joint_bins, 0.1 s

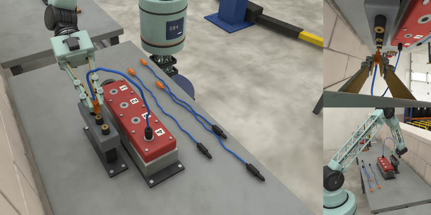R joints 61 49 103 110 54 28, 720 -705 250, 92 -8 -39, 9 100 0, 16. Torso joints 155. Camera 1327 -845 798, -61 38 -70, 53 85 0

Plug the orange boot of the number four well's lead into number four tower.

128 129 128 129 129 127 0 128
